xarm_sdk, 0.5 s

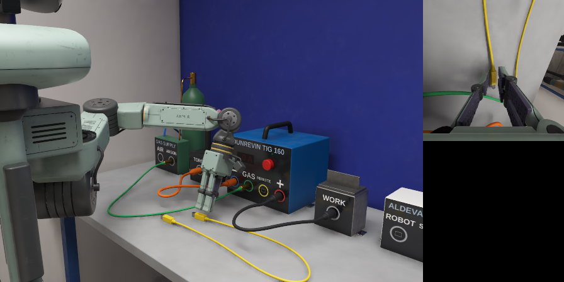R 625 21 43, -38 -2 -93, -92 -14 38, 19. Base. Camera -45 -698 450, 67 71 -22, 72 -69 0
arm.set_servo_cartesian([624.7, 20.6, 43.1, 157.8, 2.0, -82.4])
arm.set_gripper_position(133)
base.move(0.0, 0.0, 0.0)

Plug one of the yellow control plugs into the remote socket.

arm.set_servo_cartesian([625.7, 21.6, 27.6, 158.1, 1.6, -81.4])
